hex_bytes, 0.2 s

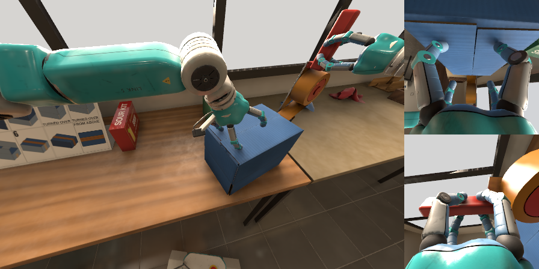R 343 90 425, -53 5 84, -64 63 -44, 27, tips 0 -20 123, 20 0 122, 0 21 122, -20 0 123. L 105 243 286, 50 82 28, -86 42 31, 100, tips 0 56 123, 58 0 123, 0 -57 123, -57 0 123. Base. Head 6 44. Camera 468, 0 69 72, 100 0 0

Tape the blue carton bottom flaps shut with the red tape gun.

8DE7D07F580A80A8C6E8080080080080080080080080080080080080080280C7FC7EB7F57DD34F8008008007ED800806800800800800800800800800800800800
